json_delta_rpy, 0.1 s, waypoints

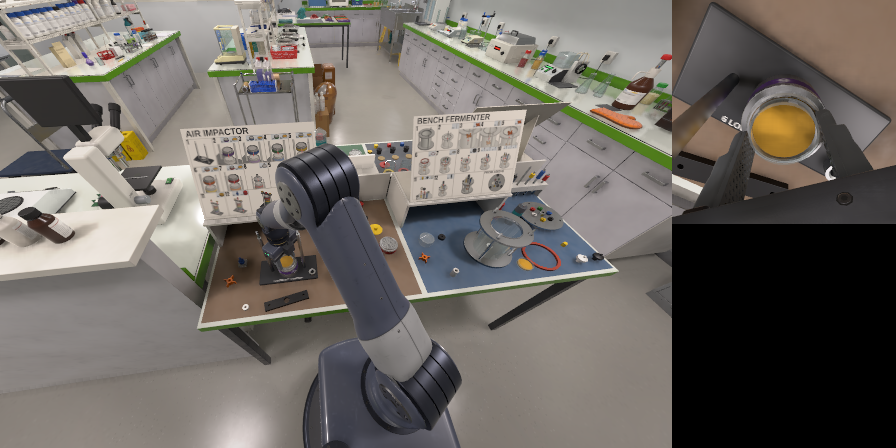R 456 276 75, 0 0 -100, 77 -63 0, 53. Base. Head -6 49. Camera 19 146 751, 65 -7 -75, -11 -99 0

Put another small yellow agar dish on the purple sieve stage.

{"arm": {"rotation": {"roll": -0.2, "pitch": 0.0, "yaw": 0.8}, "grip": 0.62}, "base": {"forward": -0.2, "left": -0.2, "turn_left": 0.0}, "head": {"pan": -0.1, "tilt": -0.2}}
